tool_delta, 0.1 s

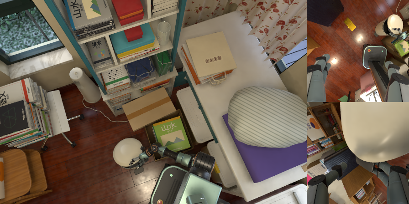R -146 1831 49, -72 49 -49, 60 80 -8, 53, tips 0 -35 145, 12 35 147, -12 34 146. L -182 1289 -374, 0 100 0, 41 0 91, 126, tips 0 75 145, 12 -74 147, -12 -74 147. Camera 2309, 0 96 29, 100 0 0

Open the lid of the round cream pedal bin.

R518467481503505506498t500500500i500497499m500499500 L500500500500500500500
